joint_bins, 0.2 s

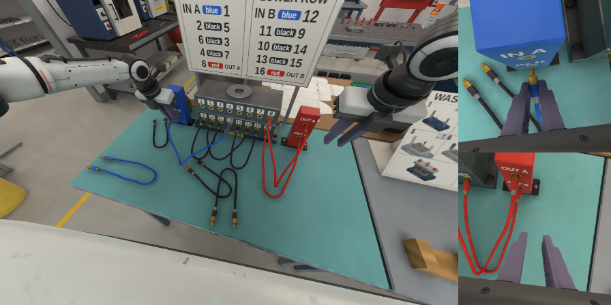R joints 89 51 -75 114 79 -97 67, 484 -228 1048, 29 -3 -96, -11 -99 0, 25. L joints 97 46 -113 71 95 -57 18, 632 352 922, 31 -4 -95, -11 -99 0, 15. Torso joints 402. Base. Head 10 52. Camera 144 13 1364, 61 11 -79, 17 -98 0

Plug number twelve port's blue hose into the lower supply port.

128 128 128 128 128 128 128 50 127 125 129 123 129 128 126 0 128 128 128 128 128 128
